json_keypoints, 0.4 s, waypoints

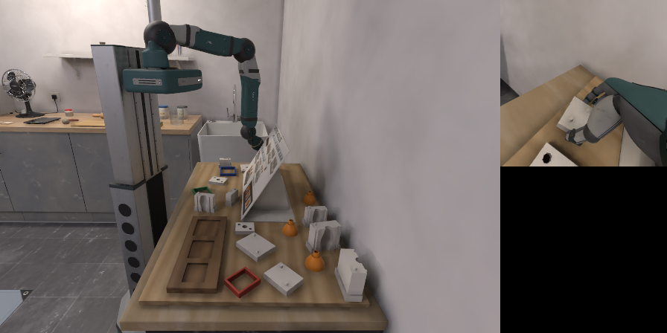R 409 355 33, -10 22 -97, 91 42 0, 41, tips 15 7 124, 16 82 125, 6 45 63. Base. Camera 626 -952 528, -21 91 -36, 97 24 2
{"arm": {"points": [421.2, 328.7, 149.7, 380.8, 341.8, 33.4, 436.7, 367.4, 33.1], "thumb": [15.3, 7.0, 124.4], "index": [15.8, 81.7, 125.4], "middle": [6.4, 45.1, 63.3]}, "base": [0.0, 0.0, 0.000]}

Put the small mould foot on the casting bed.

{"arm": {"points": [418.0, 327.6, 195.7, 384.3, 343.9, 79.3, 426.7, 363.3, 79.1], "thumb": [17.2, 31.7, 121.9], "index": [17.8, 56.6, 121.2], "middle": [6.3, 45.0, 63.2]}}
